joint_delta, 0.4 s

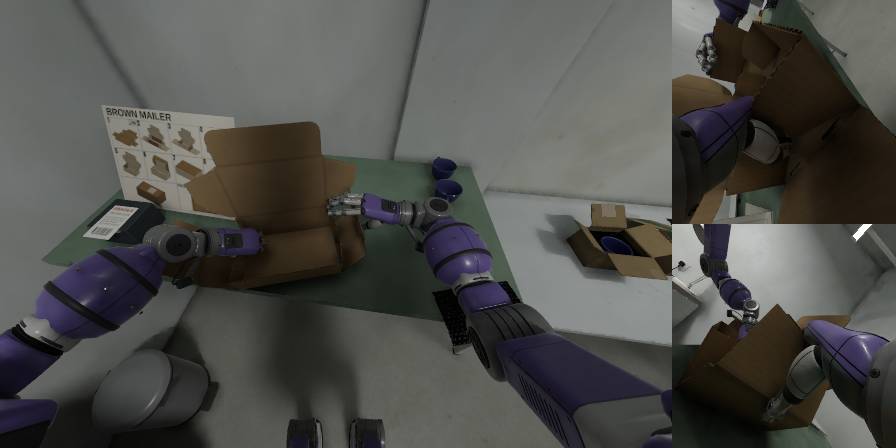R joints 47 14 -15 63 109 -78 -102, 510 -22 924, 18 78 -60, -7 61 79, 96, tips 15 -13 122, 21 104 125, 4 106 126, -13 106 122. L joints 32 51 -31 100 71 -42 -75, 482 232 839, 51 9 -86, -16 99 1, 0, tips 21 -43 122, 19 -54 125, 5 -50 122, -12 -47 120. Torso joints 485. Base. Head 0 51. Camera 132 0 1371, 64 0 -77, 0 -100 0

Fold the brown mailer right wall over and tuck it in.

R507501482515496511519500t501503501i499501500m500500500r500500500 L503491493486504499489500t499473486i501519491m500502499 T499
